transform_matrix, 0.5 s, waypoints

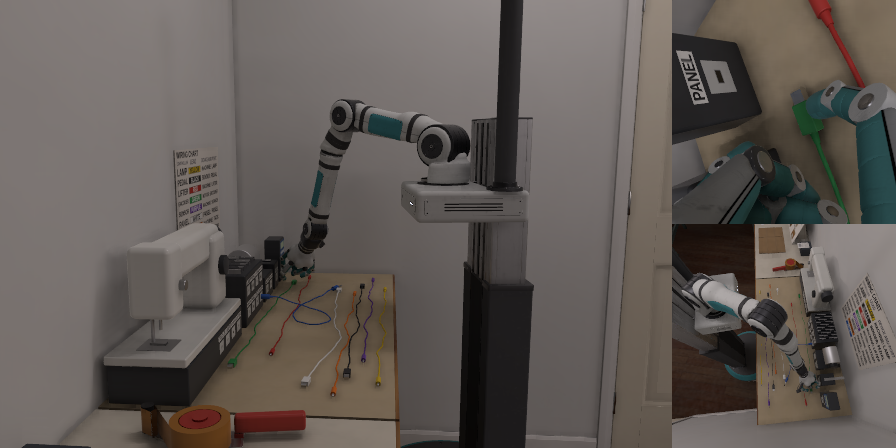R 518 -475 45, 36 -56 -74, 16 82 -54, 42, tips 0 25 112, 37 -12 147, -19 -14 85, -23 31 146, -27 -9 146. Base. Camera 384 1657 561, -1 -99 -15, -100 1 0
matrix: -0.919 0.165 0.358 0.518 -0.072 0.823 -0.563 -0.475 -0.388 -0.543 -0.745 0.045; gripper: 0.042; thumb: 0.000 0.025 0.112; index: 0.037 -0.012 0.147; middle: -0.019 -0.014 0.085; ring: -0.023 0.031 0.146; little: -0.027 -0.009 0.146
base: 0.000 0.000 0.000

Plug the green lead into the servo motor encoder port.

matrix: -0.907 0.360 0.219 0.509 0.149 0.760 -0.633 -0.473 -0.394 -0.541 -0.743 0.045; gripper: 0.044; thumb: 0.000 0.028 0.107; index: 0.037 -0.012 0.146; middle: -0.018 -0.014 0.088
